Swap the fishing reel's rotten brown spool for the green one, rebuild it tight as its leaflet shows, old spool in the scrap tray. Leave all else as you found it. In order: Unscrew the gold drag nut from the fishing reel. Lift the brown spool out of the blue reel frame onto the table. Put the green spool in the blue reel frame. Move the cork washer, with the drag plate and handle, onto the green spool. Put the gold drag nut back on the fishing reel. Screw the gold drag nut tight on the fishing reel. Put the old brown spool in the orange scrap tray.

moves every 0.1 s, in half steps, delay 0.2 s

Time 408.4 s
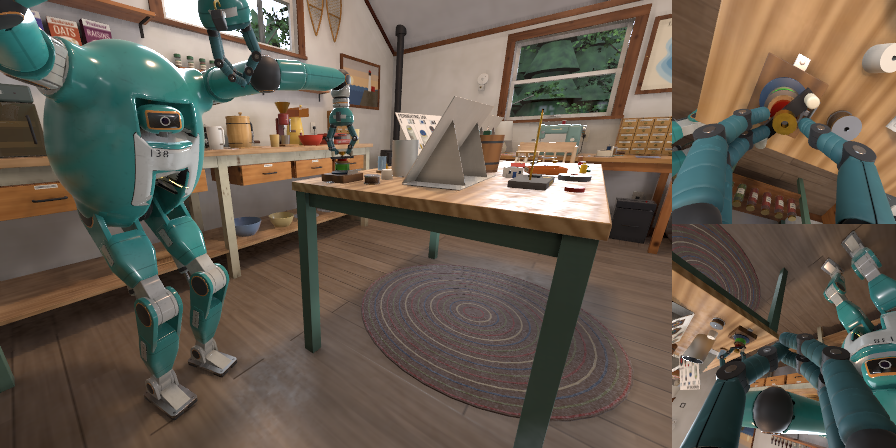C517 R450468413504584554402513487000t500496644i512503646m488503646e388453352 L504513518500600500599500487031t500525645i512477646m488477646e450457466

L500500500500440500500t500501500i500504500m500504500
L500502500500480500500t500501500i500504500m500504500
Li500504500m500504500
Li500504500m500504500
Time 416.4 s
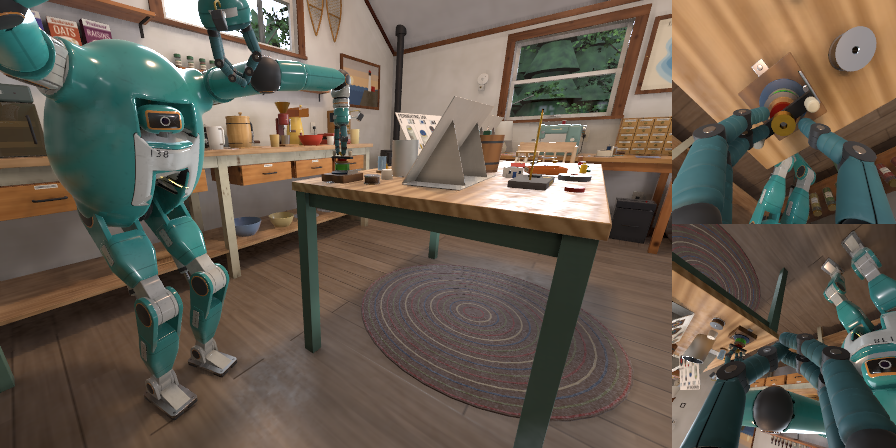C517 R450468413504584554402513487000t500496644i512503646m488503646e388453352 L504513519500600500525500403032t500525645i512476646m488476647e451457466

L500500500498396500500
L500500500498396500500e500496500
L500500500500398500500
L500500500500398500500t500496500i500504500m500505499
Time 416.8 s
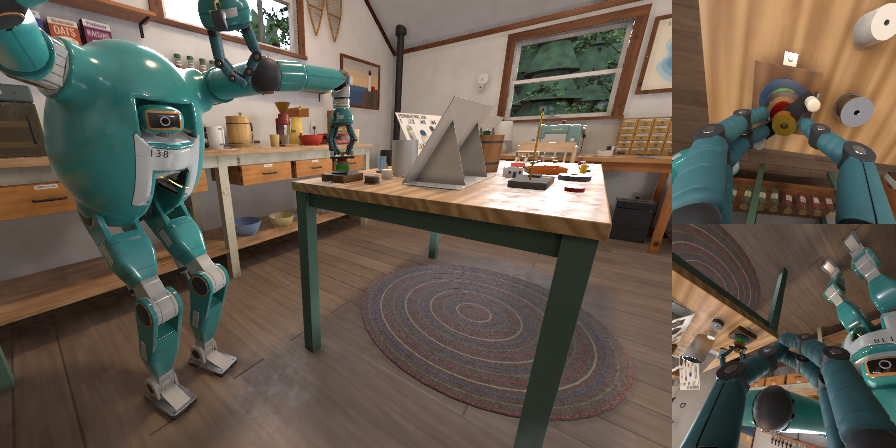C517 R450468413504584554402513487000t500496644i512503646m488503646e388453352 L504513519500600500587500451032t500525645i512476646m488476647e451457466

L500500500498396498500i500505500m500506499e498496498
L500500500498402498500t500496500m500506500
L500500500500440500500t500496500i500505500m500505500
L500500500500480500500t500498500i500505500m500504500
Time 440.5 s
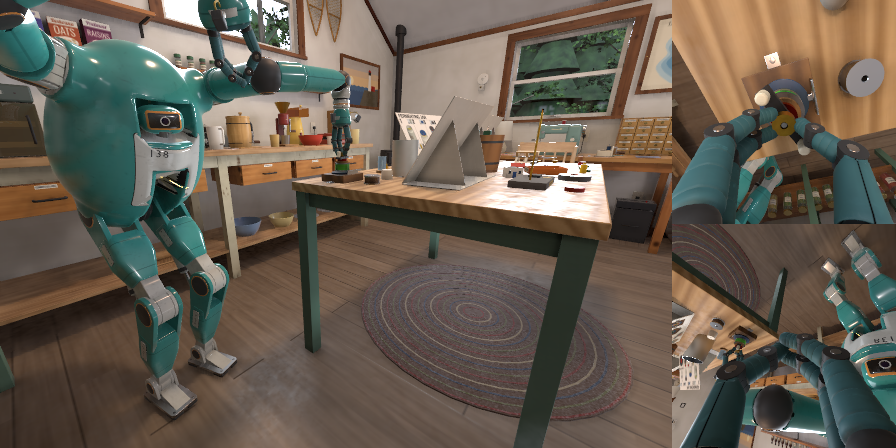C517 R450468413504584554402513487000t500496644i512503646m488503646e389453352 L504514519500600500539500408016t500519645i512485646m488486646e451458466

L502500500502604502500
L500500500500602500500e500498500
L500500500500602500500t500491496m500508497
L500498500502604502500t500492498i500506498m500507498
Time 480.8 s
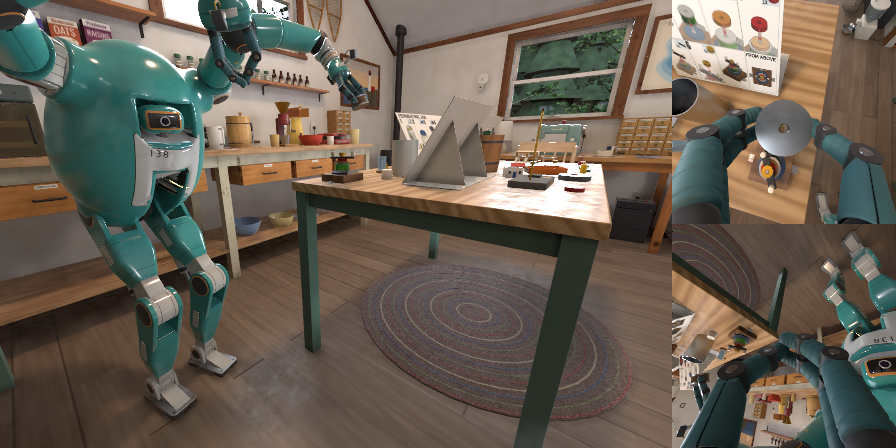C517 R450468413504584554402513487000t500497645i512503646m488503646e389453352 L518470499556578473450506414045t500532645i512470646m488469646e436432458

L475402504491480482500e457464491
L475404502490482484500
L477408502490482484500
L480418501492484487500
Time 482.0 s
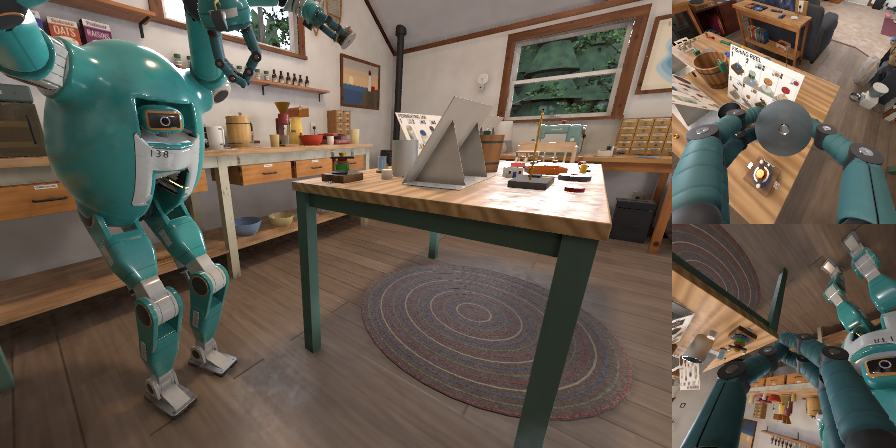C517 R450468413504584554402513487000t500497645i512503646m488503646e388453352 L508426500580558482479500402045t500532645i512470646m488469646e419418454

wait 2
B501500500
B503498501
B507496503
B511494504
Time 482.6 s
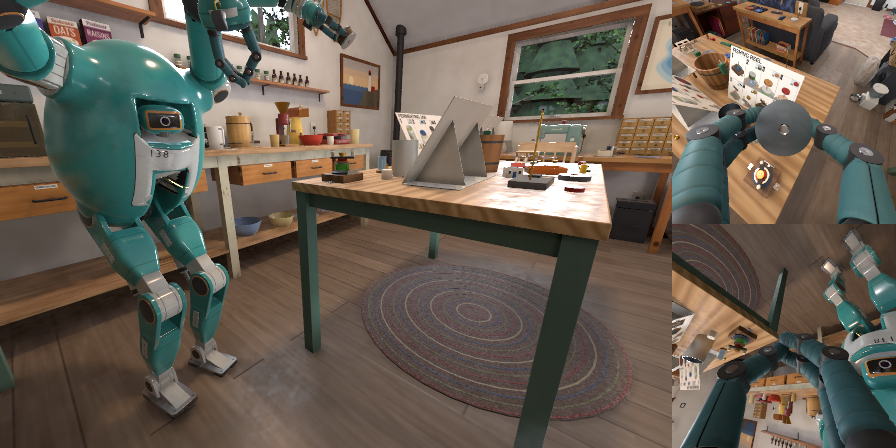C517 R450468413504584554402513487000t500497645i512503646m488503646e389453352 L508426500580557482479500402045t500532645i512470646m488469646e419418454

B515492504
B519489506
B523487507
B526485508
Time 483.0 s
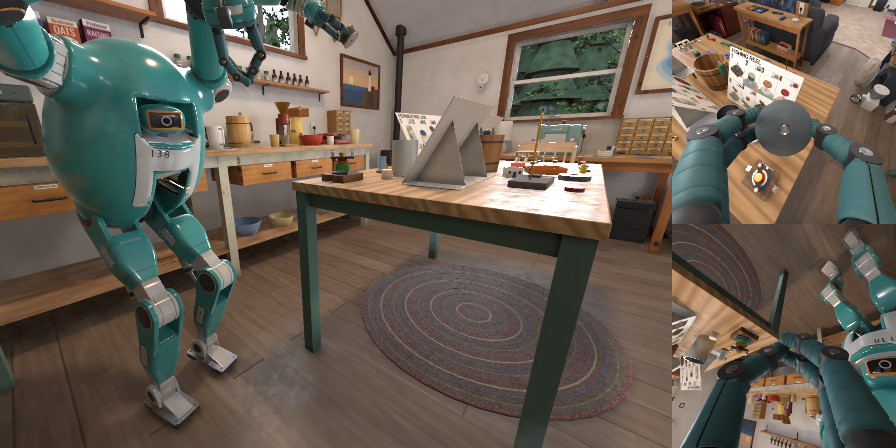C517 R454468410503584554402513486000t500497645i512503646m488503646e393453348 L511426497580557483480500402045t500532645i512470646m488469646e422418450

B529484509
B533482510
B536480511
B539478512
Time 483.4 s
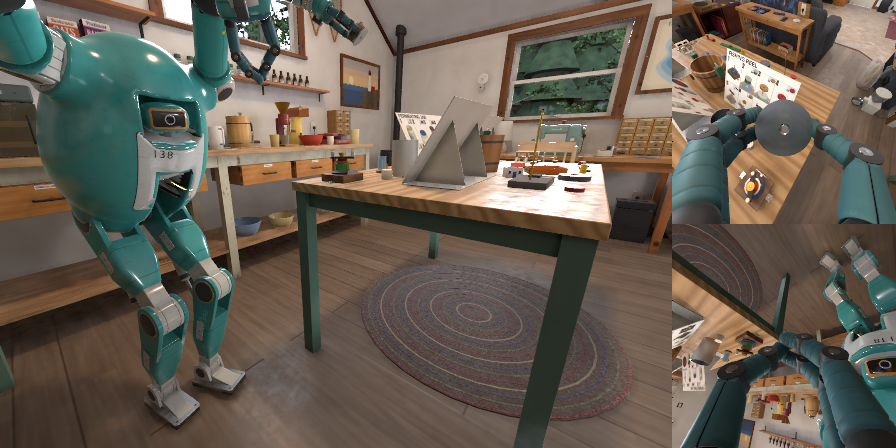C517 R463468402502584554402513484000t500497645i512503646m488503646e403453339 L517426490581557485482500402045t500532645i512470646m488469646e430418441

B542476513
B545475514
B547474515
B550473516
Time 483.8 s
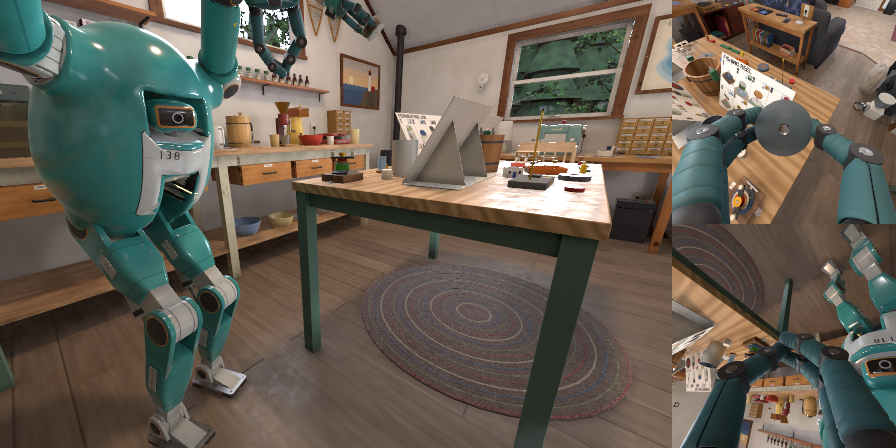C517 R477468390500584554403513480000t500497645i512503646m488503646e420453325 L528426480581557488486500401045t500532645i512470646m488469646e442418428

B553471516
L502500498 B555470517
B557469518
B559468518
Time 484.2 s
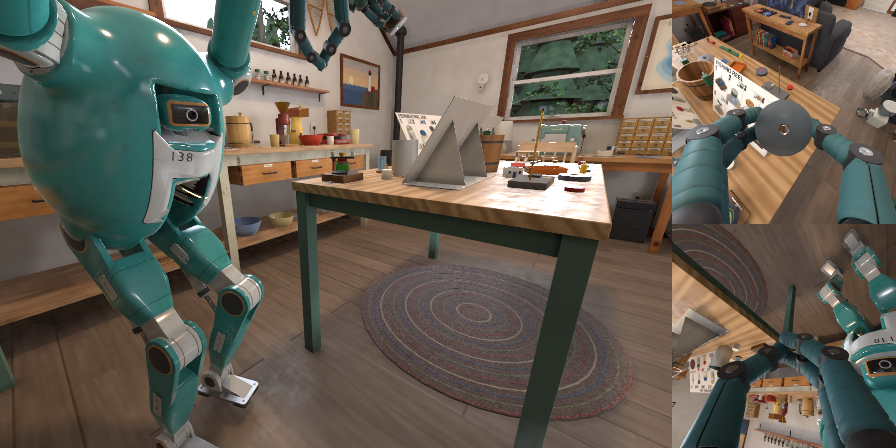C517 R496468376497584554404513475000t500497645i512503646m488503646e442453308 L542426469582557492490500400045t500532645i512470646m488469646e459418412

B560467518
B561466519
B562465520
B563465520
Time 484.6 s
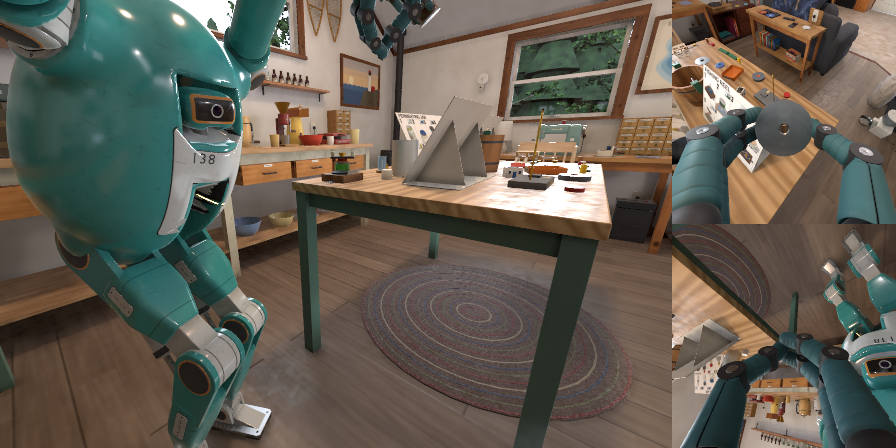C517 R518468360494584554405513470000t500497645i512503646m488503646e468453289 L560426455582557497496500400045t500532645i512470646m488469646e480418394

B565465520
B565465519
B565465520
B564465520
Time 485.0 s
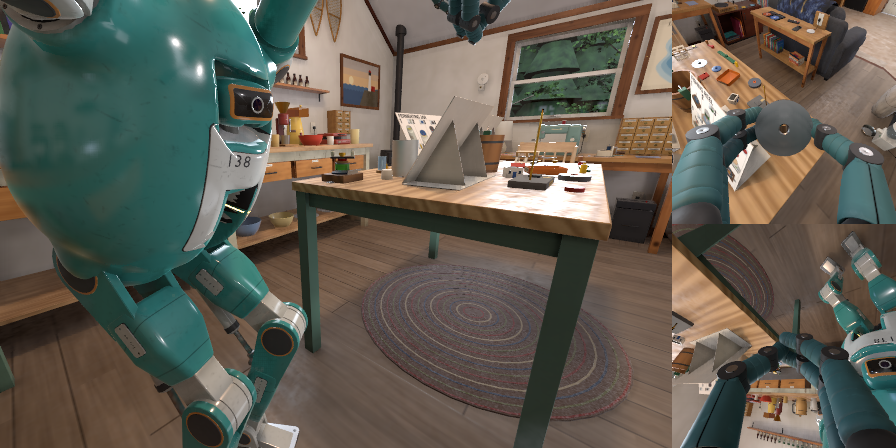C517 R544468344491584553408513464000t500497645i512503646m488503646e498453271 L579426442582557502502500400045t500532645i512470646m488469646e503418376

B564464520
B564465520
B564465520
B562466519
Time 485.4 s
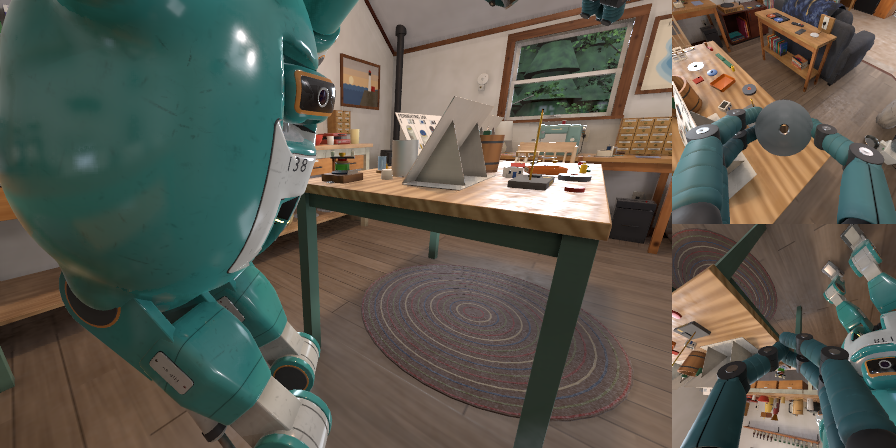C517 R571468330488584553410513459000t500497645i512503646m488503646e530453254 L601426430582557507508500400045t500532645i512470646m488469646e529418359

B561466519
B560467518
B558468518
B556469517
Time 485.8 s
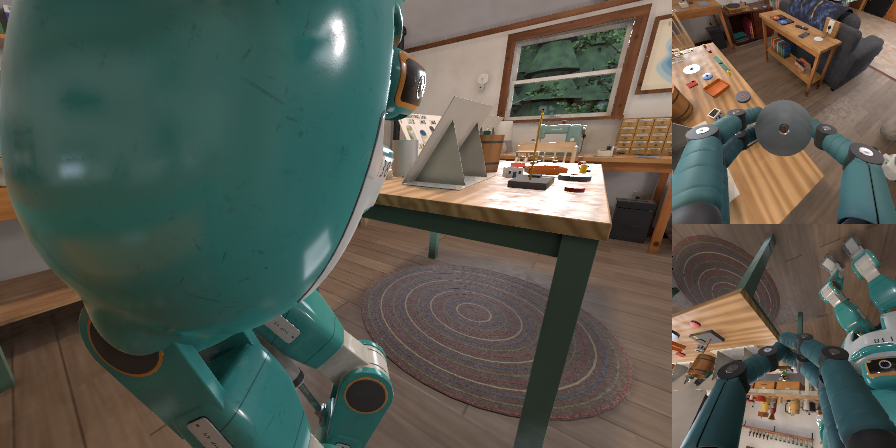C517 R598468318484584552413513453000t500497645i512503646m488503646e562453239 L622426419581557512514500401045t500532645i512470646m488469646e554418345

B555470517
B553471517
B550472516
B548474515
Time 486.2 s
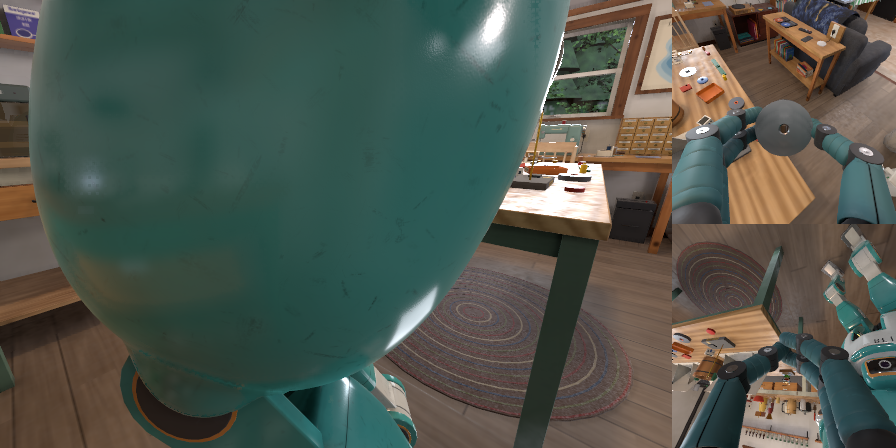C517 R623468308482584551415513449000t500497645i512503646m488503646e591453227 L641426410581557516520500402045t500532645i512470646m488469646e578418332

B545475513
B542477513
B539478512
B535480511
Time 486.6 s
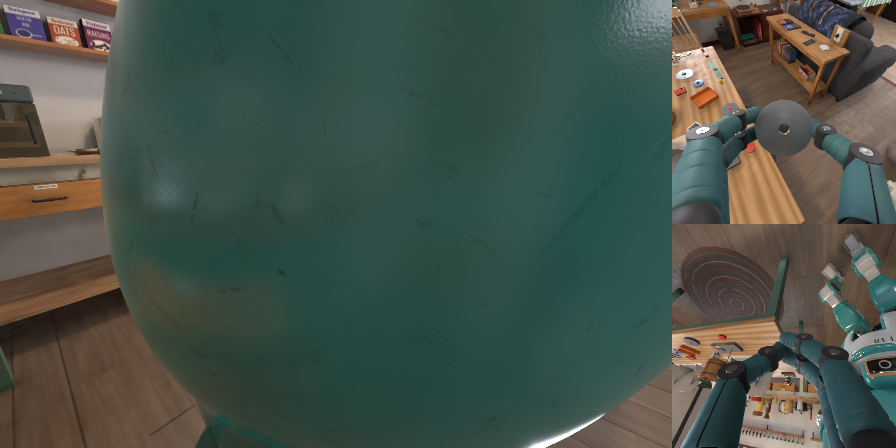C517 R645468301479584550418513445000t500497645i512503646m488503646e617453219 L658426404580557520524500403045t500532645i512470646m488469646e598418323

B532482510
B529484509
B526485508
B522487507
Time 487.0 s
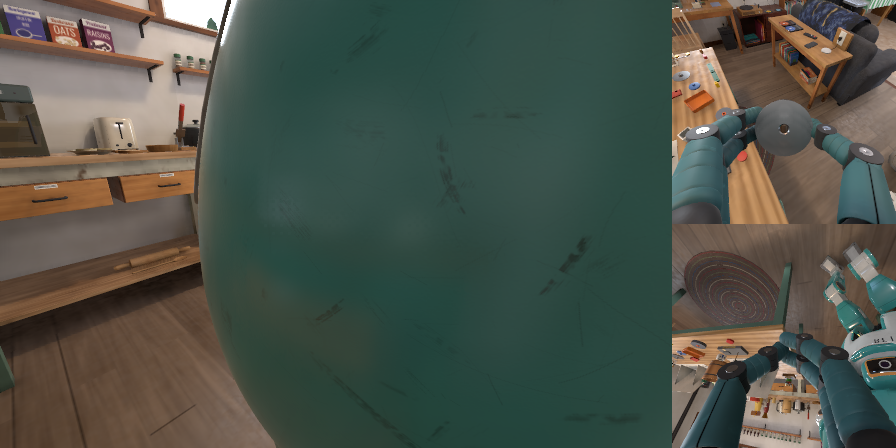C517 R662468296477584549420513442000t500497645i512503646m488503646e636453213 L671426400579557523528500404045t500532645i512471646m488469646e614418317

B518490506
B515492505
B511494503
B507496502
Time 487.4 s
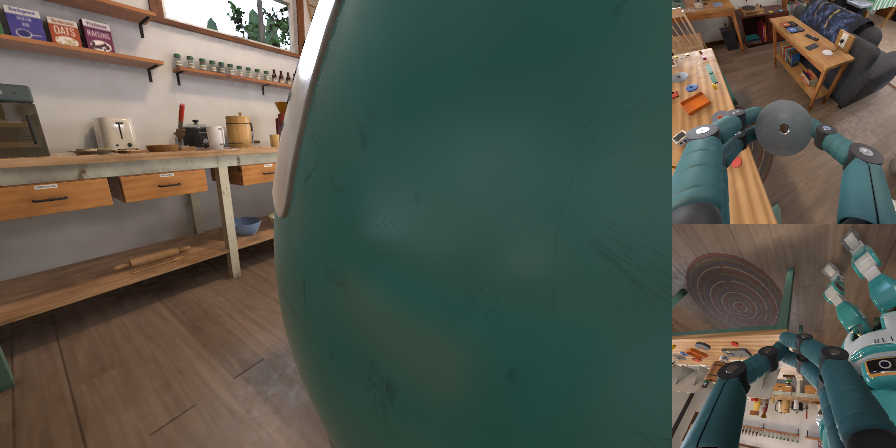C517 R672468293476584549421513440000t500497645i512503646m488503646e648453210 L680426397578557525530500405045t500532645i512471646m488469646e624418313

hold
B502498504
B506494512
B512489523
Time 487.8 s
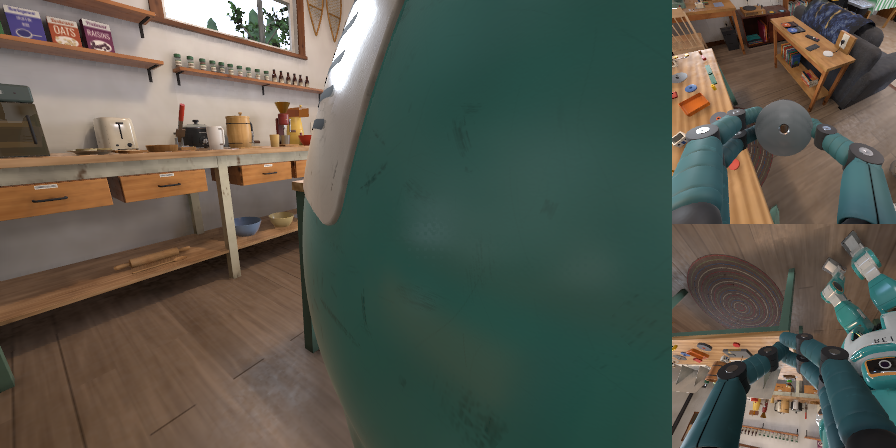C517 R676468293476584549421513439000t500497645i512503646m488503646e653453209 L682426396578557525531500405045t500532645i512471646m488469646e627418312

B517484534
Rt500502499 B522480544
B526476552
B530473560
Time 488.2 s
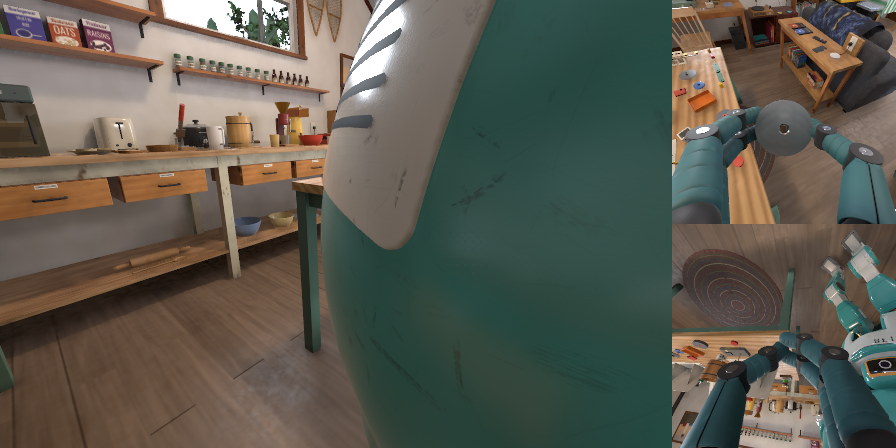C517 R680468297473584547426513434000t500497645i512503646m488503646e663453212 L680426401576557530537500407045t500532645i512471646m488469646e631418313

Rt500503499 B534470566
B536468571
B537468573
Rt500502499i500498499m500498499 B539467575
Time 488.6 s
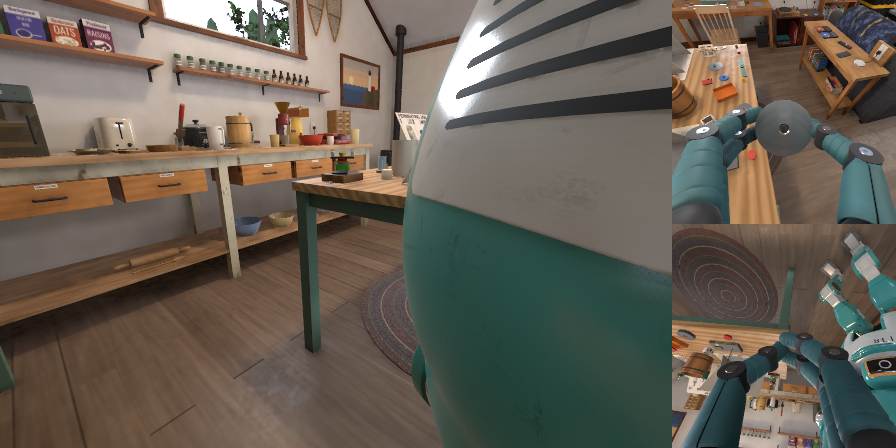C517 R692468309465584541439513422000t500497645i512503646m488503646e691453222 L673426411570557543553500415045t500532645i512471646m488469646e641418316

B539467576
B537468574
B535469570
Rt500503499i500497499m500497499 B532471564
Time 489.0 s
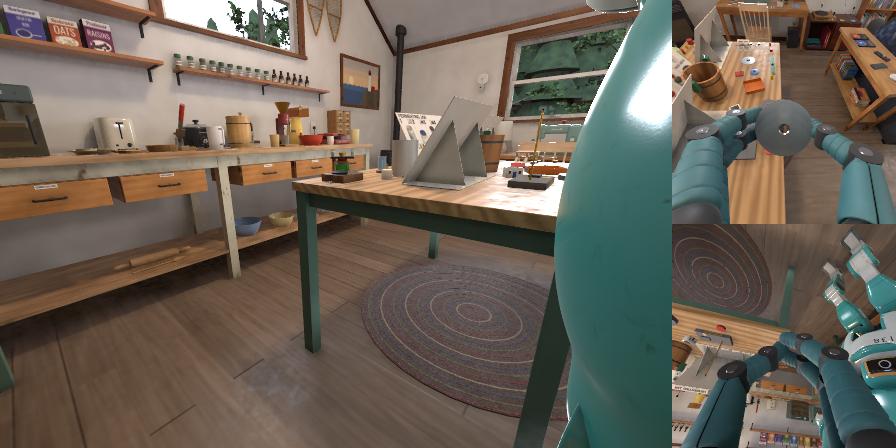C517 R705468328456584532458513410000t500497645i512503646m488503646e723453243 L662426423558557558571500430045t500532645i512471646m488469646e653418323

B529474558
B526477551
Rt500501499i500498499m500498499 B521481542
B516485532
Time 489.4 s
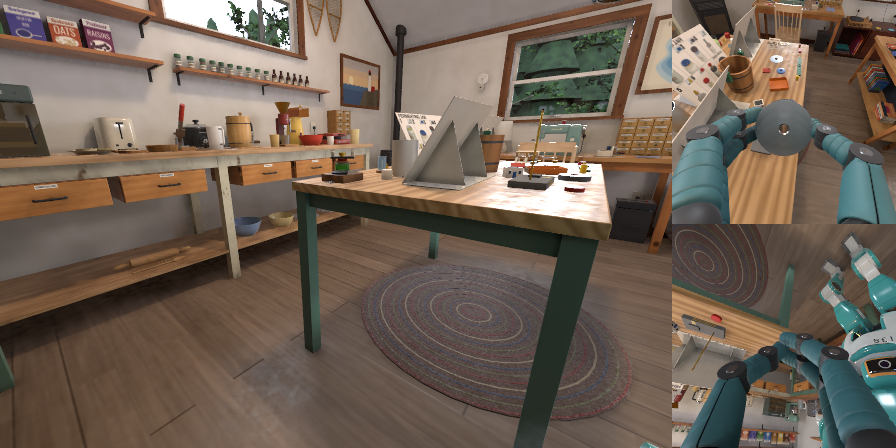C517 R712468346451584523477513403000t500497645i512503647m488503646e746453267 L651426431545557569584500445045t500532645i512471646m488469646e662418331

B511490522
Rt500503499i500497499m500497499 B505495512
Rt500504498i500497498 B502498503
B505498501
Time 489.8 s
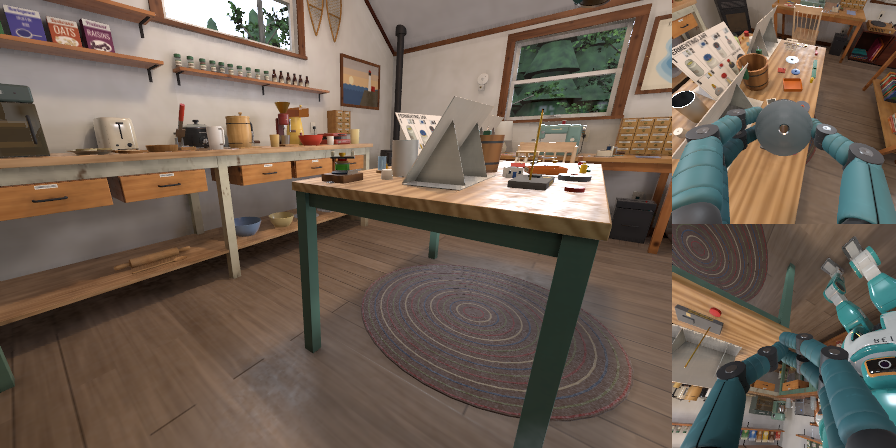C517 R714468356449584517488513402000t500496645i512503646m488503646e757453281 L645426434537557573589500454045t500532645i512471646m488469646e666418336

Rt500503499i500498499 B510495503
Rt500504499i500497499 B516491505
Rm500496498 B521489507
Rt500502499i500497499m500498499 B526487509
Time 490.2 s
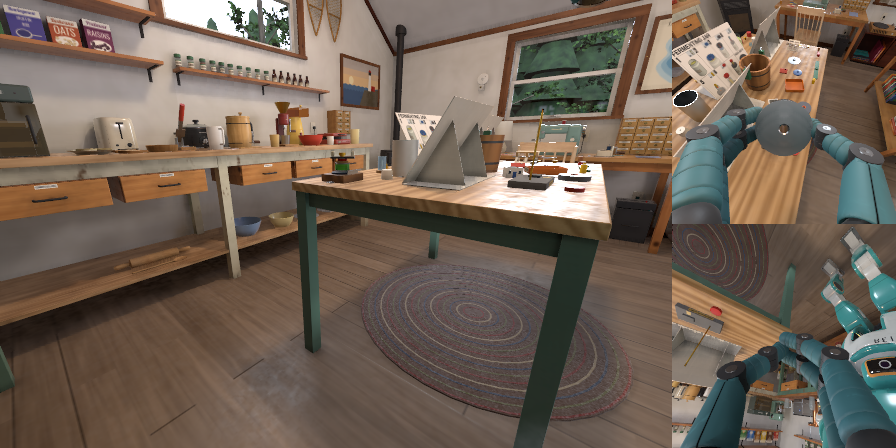C517 R715468359449584517489513401000t500497645i512503646m488503646e761453285 L645426435537557574590500456045t500532645i512471646m488469646e670418338

Rt500501499i500498499m500499499 B531484511
Ri500499499 B535482512
Rt500502499i500498499m500498499 B539480513
Rt500504498i500496498m500496498 B543478514
